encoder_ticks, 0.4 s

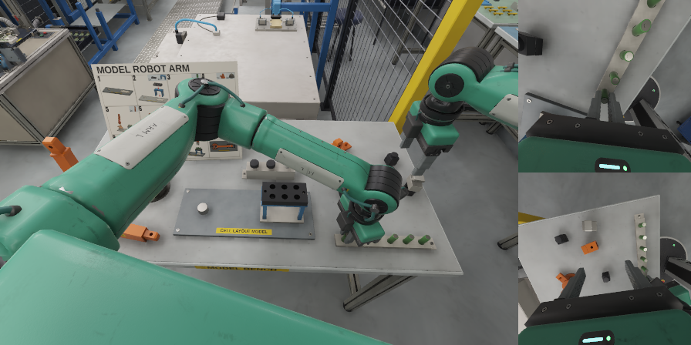R joints 89 41 -88 101 85 -96 134, 598 -213 192, 3 -10 -99, -97 -26 0, 76. L joints 80 2 -103 98 -102 79 -142, 434 -119 38, 0 0 -100, -87 -50 0, 13. Torso joints 660. Base. Head 17 52. Camera 128 20 623, 59 18 -79, 29 -96 0
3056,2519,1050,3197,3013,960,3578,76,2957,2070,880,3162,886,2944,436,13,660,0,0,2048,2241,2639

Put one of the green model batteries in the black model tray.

3056,2519,1050,3197,3013,960,3578,76,2969,2072,891,3170,899,2953,436,0,660,0,0,2048,2240,2639
